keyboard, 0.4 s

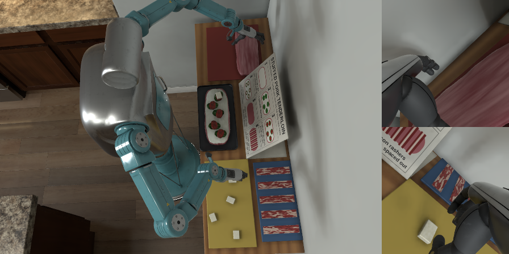R 58 1450 342, 0 100 0, 100 0 0, 29, tips 16 16 107, 16 77 108, 7 44 74. L 172 1436 1069, 0 100 0, -100 0 -1, 96, tips 15 32 111, 21 -125 112, 4 -125 113. Base. Camera 2367, -9 92 38, 100 9 0

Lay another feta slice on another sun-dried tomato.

R> f19 x1
